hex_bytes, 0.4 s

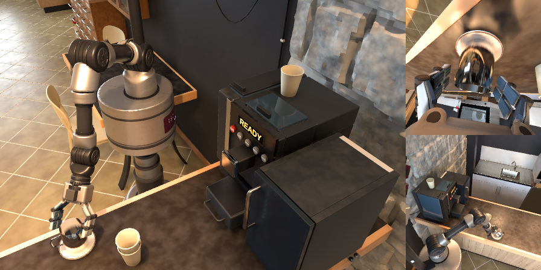R -449 936 650, -18 73 -66, 97 0 -26, 105. Camera 1027, 0 63 78, 100 1 0

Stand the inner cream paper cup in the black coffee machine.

7F37FF7A47FB7E8805200
